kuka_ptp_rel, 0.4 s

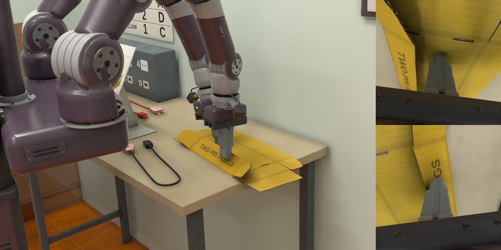R joints -22 41 28 89 2 24 -73, 413 -42 835, -5 -1 -100, -100 -5 5, 0. L joints -9 40 40 78 42 24 -119, 456 63 817, 2 -28 -96, 100 2 2, 0. Torso joints 732. Base. Camera -191 -1170 1374, 39 86 -34, 90 -43 -7

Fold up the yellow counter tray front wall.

R: PTP_REL {A1 -0.01, A2 0.75, A3 -1.49, A4 1.05, A5 0.02, A6 -0.31, A7 -0.02}
R: GRIP(0.1)
